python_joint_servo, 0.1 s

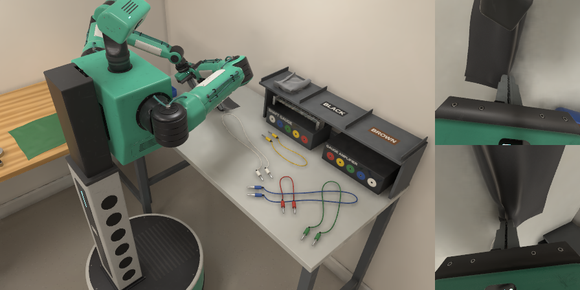R joints 92 -15 -117 70 82 -88 2, 581 112 863, 27 -42 -87, 95 -2 31, 2. L joints 90 65 -112 108 80 -45 -46, 583 329 863, 31 -26 -92, -95 0 -32, 2. Torso joints 639. Base. Camera -406 -1060 1891, 49 59 -64, 77 -64 0
right.servo_j([1.600, -0.254, -2.050, 1.227, 1.437, -1.537, 0.034])
right.gripper.move(0.002)
left.servo_j([1.574, 1.141, -1.961, 1.889, 1.396, -0.793, -0.811])
left.gripper.move(0.002)
torso.move(0.639)
base.move(0.000, 0.000, 0.000)

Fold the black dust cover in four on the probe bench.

right.servo_j([1.601, -0.254, -2.049, 1.227, 1.438, -1.539, 0.032])
right.gripper.move(0.024)
left.servo_j([1.575, 1.141, -1.960, 1.890, 1.398, -0.794, -0.811])
left.gripper.move(0.024)
